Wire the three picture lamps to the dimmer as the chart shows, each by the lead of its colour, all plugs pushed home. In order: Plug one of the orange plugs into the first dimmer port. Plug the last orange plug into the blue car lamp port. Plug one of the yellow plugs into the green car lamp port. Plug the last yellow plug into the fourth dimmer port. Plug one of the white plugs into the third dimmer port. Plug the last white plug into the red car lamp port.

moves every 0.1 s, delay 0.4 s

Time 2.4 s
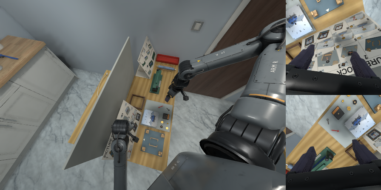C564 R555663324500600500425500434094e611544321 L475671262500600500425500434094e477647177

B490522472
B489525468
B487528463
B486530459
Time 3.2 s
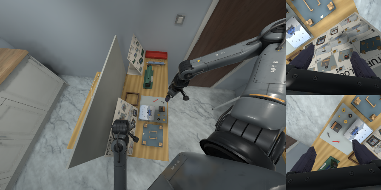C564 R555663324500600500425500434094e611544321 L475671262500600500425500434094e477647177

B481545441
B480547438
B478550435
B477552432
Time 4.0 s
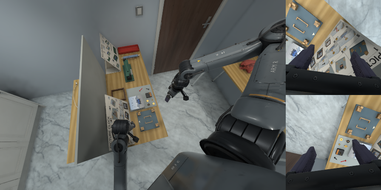C564 R555663324500600500425500434094e611544321 L475671262500600500425500434094e477647177

B475560421
B475561420
B474563418
B473564417
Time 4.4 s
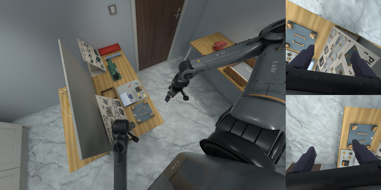C564 R555663324500600500425500434094e611544321 L475671262500600500425500434094e477647177

B473564417
B474565416
B474565415
B473565415
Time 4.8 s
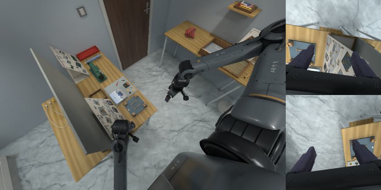C565 R555663324500600500425500434094e611544321 L475671262500600500425500434094e477647177

B473565416
B474565416
B474564417
B474563418
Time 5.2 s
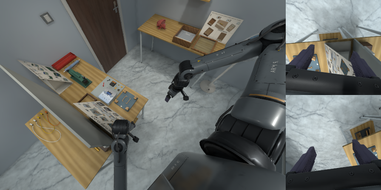C565 R555663324499600500425500434094e611544321 L475671262500600500425500434094e477647177

B474562419
B475561420
B475560422
B475559424
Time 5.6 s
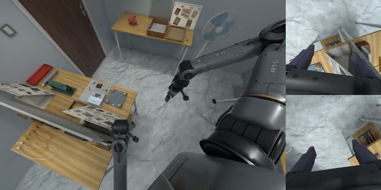C565 R555663324500600500425500434094e611544321 L475671262500600500425500434094e477647177

B476557426
B477555428
B478553430
B478551433
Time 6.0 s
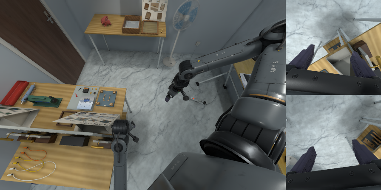C565 R555663324499600500425500434094e611544321 L475671262500600500425500434094e477647177

B479548436
B480546439
B481544442
B481541446
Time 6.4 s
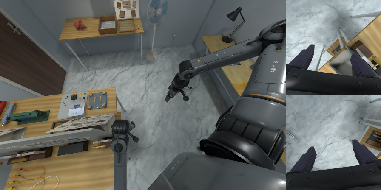C565 R555663324499600500425500434094e611544321 L475671262500600500425500434094e477647177

B482538450
B484535454
B486533457
B487530461
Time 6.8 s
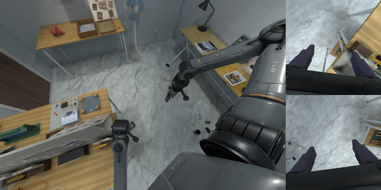C565 R555663324499600500425500434094e611544321 L475671262500600500425500434094e477647177

B488526465
B489523469
B490520473
B492516478
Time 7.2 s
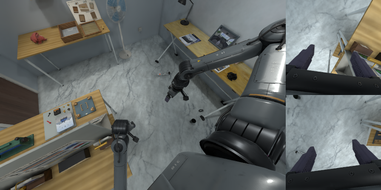C565 R555663324499600500425500434094e611544321 L475671262500600500425500434094e477647177

B494513483
B495510487
B497506491
B498503496
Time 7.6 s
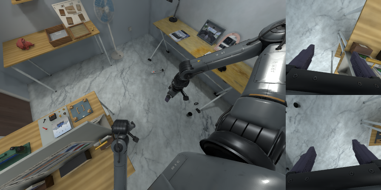C565 R555663324500600500425500434094e611544321 L475671262500600500425500434094e477647177

B499503499
B500506500
B500511499
B499518499
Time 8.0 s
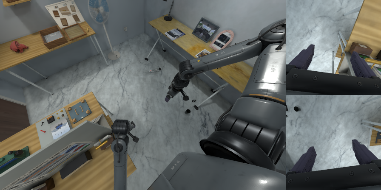C564 R555663324500600500425500434094e611544321 L475671262500600500425500434094e477647177

B499524498
B499529498
B499534497
B499538497
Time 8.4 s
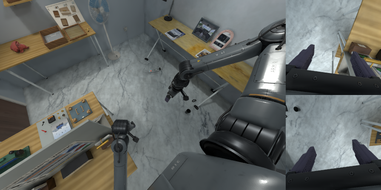C564 R555663324500600500425500434094e610544321 L475671262500600500425500434094e477647177

B498543497
B498548497
B498552496
B498555495
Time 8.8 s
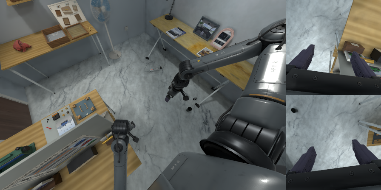C564 R555663324500600500425500434094e611544321 L475671262500600500425500434094e477647177

B498558495
B498562495
B498565495
B498567495
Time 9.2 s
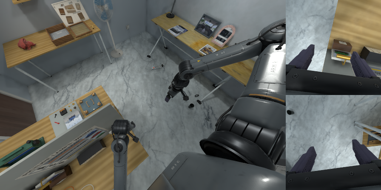C564 R555663324500600500425500434094e611544321 L475671262500600500425500434094e477647177

B498568495
B498569495
B498571495
B498572495
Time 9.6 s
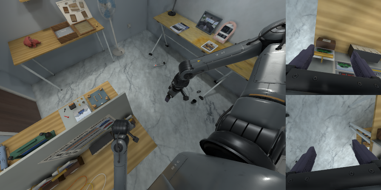C564 R555663324500600500425500434094e611544321 L475671262500600500425500434094e477647177

B497572494
B497571494
B498570495
B498569495
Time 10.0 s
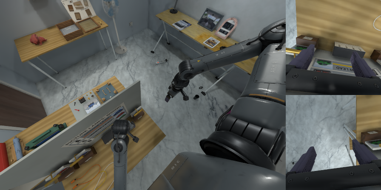C565 R555663324500600500425500434094e611544321 L475671262500600500425500434094e477647177

B498568495
B498566495
B498563495
B498560495
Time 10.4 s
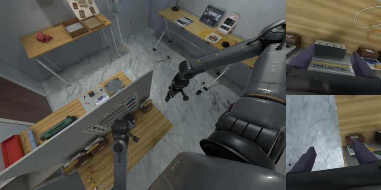C564 R555663324500600500425500434094e611544321 L475671262500600500425500434094e477647177

B498556496
B498553496
B498549496
B498545496
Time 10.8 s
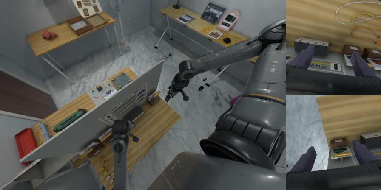C565 R555663324500600500425500434094e611544321 L475671262500600500425500434094e477647177

B499540497
B499536498
B499531498
B499525498
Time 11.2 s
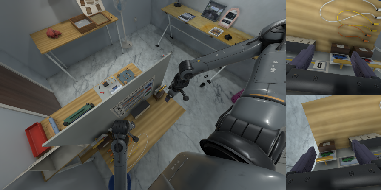C565 R555663324500600500425500434094e611544321 L475671262500600500425500434094e477647177

B499520498
B499514499
B500509499
hold
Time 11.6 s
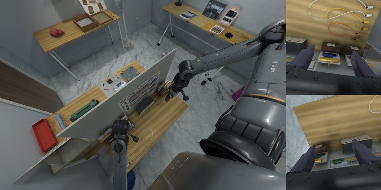C565 R555663324500600500425500434094e611544321 L475671262500600500425500434094e477647177

hold
hold
hold
hold
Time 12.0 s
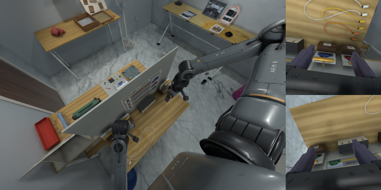C565 R555663324500600500425500434094e611544321 L475671262500600500425500434094e477647177

hold
R501501501
R503503502501500501500
R505505503502500501500e512510495
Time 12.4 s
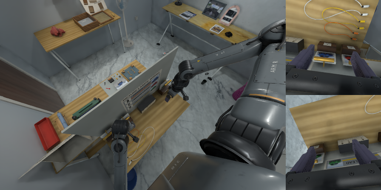C564 R555663324500600500425500434094e610544321 L475671262500600500425500434094e477647177

R506508503502501501500e514515494
R507511503503501502500e518518491
R508513502503500502500e522522488
R508516500503499502500e521527487
R506520497503499502500e520532485
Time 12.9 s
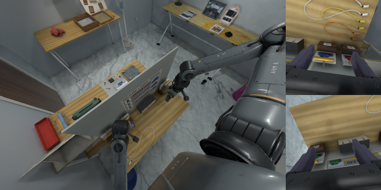C564 R557665325499600502425500434094e615548319 L475671262500600500425500434094e477647177

R503523493503499502500e519537484
R499525489503498502500e516541482
R494527486503496502500e512545481
R488528481502495502500e507548481
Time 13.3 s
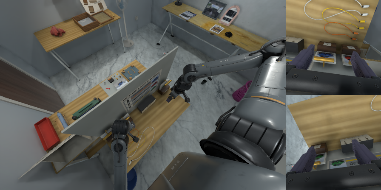C564 R560672326495600506425501434094e624560313 L475671262500600500425500434094e477647177

R482528477501493502500e502549481
R475527474501492502500e496551481
R469525472501491502500
R464522469500489502500
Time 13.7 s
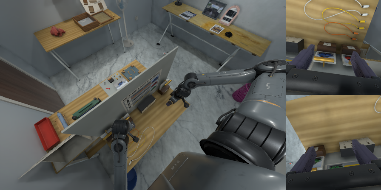C564 R559683320492599510428501430094e630580305 L475671262500600500425500434094e477647177

R460517469500488502500
R458513469501488503500
R457510470501488503500
R458506471501488503500
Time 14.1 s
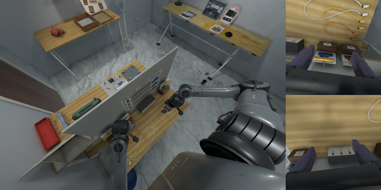C565 R547695308488599509438500421094e626603297 L475671262500600500425500434094e477647177

R460502474502489503500
R465500477502490502500
R469498480501491502500
R475497484501492502500
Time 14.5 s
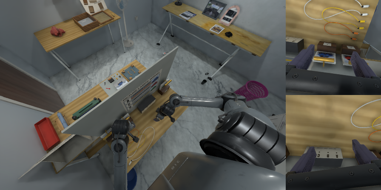C565 R528701294482598507454498411094e615620291 L475671262500600500425500434094e477647177

R482498489501494502500
R489499493501497501500
R496499497
R499499499
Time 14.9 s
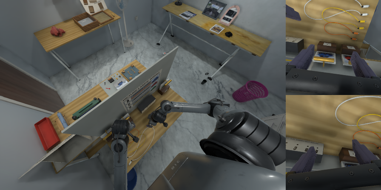C565 R513700284477597507469499405094e605629288 L475671262500600500425500434094e477647177

hold
R500500500500499500500
R500500500500499500460 L500500500500500500460
R495503496500498500460 L495505494500498501460
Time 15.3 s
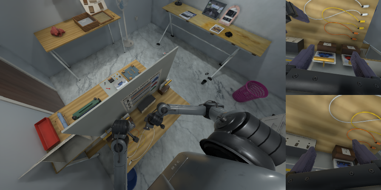C565 R509700282476597507473500404094e603630287 L475671262500600500425500434094e477647177

R487506489501494501460 L486513485501495502460
R476509480502489502500 L476519475502491503500
R468511474502486502460 L471523468502488505500
R465512472502484502460 L468526465502487506460
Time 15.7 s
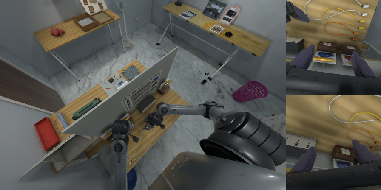C564 R509700281476597507474500403094e602631287 L475671262500600500425500434094e477647175

R464512470502483503465 L466527464503487505460
R465512470503483503500 L466527463503487505468
R466512469503483503500 L466527463502487506500
R466513469502482503500 L465526463503486506500
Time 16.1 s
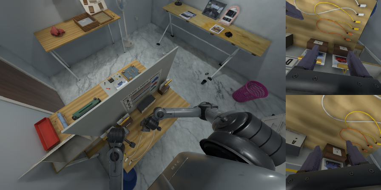C565 R497704272473596505491502400050e593635286 L464680250494600502436497423058e470647158

R464515471502482503500 L464526463503486505500
R462516474502482503500 L465526463502487505500
R460517478503482503500 L465525464503487506500
R458517483503483503500 L464525464503486506500
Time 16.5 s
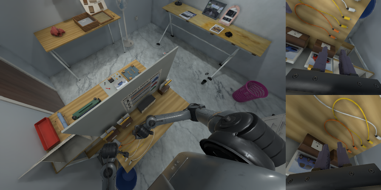C565 R482710258468595500518507402022e578639286 L449692233485599504454496412022e464641139

R457516487502483502500 L465526462502486506500
R460515492502484502500 L467525464502487505500
R464514494502486502500 L468522467502489505500e509493488
R474511495501489502500 L476518473502491504500e505495491
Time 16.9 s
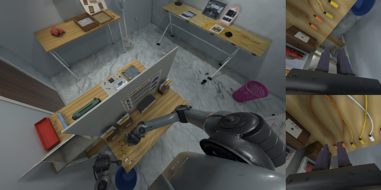C564 R464718247465593495544512411022e558640284 L433704217476597504474497404022e465635126

R483507495501493501500 L482512480501494503500
R492504498501496500500 L491507489501497502500
R497502500
L499500500500499500500
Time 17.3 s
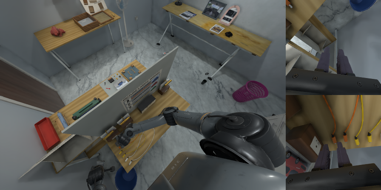C564 R447725243464593490563516424022e540637280 L419715201468595501492499400022e469633121

L500500501
hold
hold
R501511499
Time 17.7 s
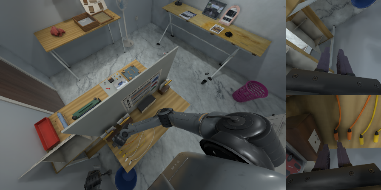C565 R444726242464593488567517428022e537637279 L415717197466594501497500400022e470632120

R501522498499499501500
R501522498
R501517500
R501514500
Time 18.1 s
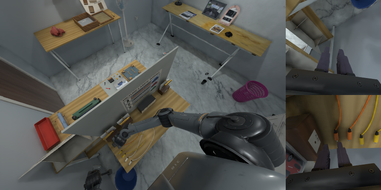C564 R444727242464593488567517428022e537637278 L415717197466594501497500400022e470632120

R501512499
R500507499
hold
hold
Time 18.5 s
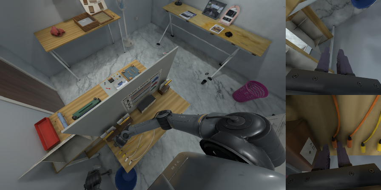C564 R444736242463592487568517428022e535637274 L415717197466594501497500400022e470632120

hold
R500502501501500500478
hold
hold
R500502501
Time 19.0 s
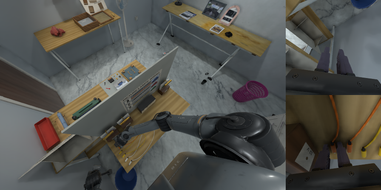C564 R444738242464592487568517428022e534637273 L415717197466594501497500400022e470632120

hold
hold
R501494499e503499506
R505481495e511500513
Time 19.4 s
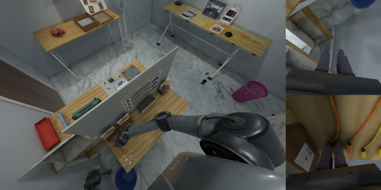C565 R445738241464592488568517428011e534637273 L415717197466594501497500400022e470632120

R513469494499502500500
R521464497499505500500
R526468502499512500500
R527477508497521500500
R529484512496526500500 L505499504500498500500
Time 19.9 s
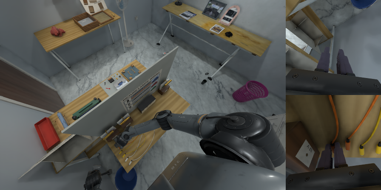C564 R446732240463592488567517428011e539638278 L415717197466594501497500400022e470632120

R533488516497527500500 L514498511500494500500
R534490518497527500500 L524497519500490500500
R534492518497527500500 L531497523500486500500
R533493518497528500500e533496506 L535496525500484500500
